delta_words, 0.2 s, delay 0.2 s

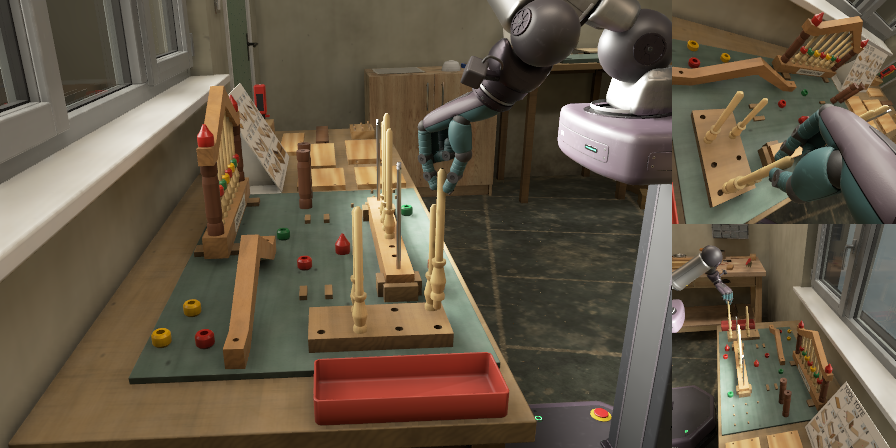R 140 242 795, -4 100 4, -72 -6 69, 1, tips 15 35 124, 17 57 125, 7 45 63, -11 43 56, -22 42 51. Base. Camera 510, -1 35 94, 100 3 0

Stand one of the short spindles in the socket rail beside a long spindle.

R right 31 up 45 away 42 cw 16 close 1t502513496i502487496m500499501r500499500l501500501
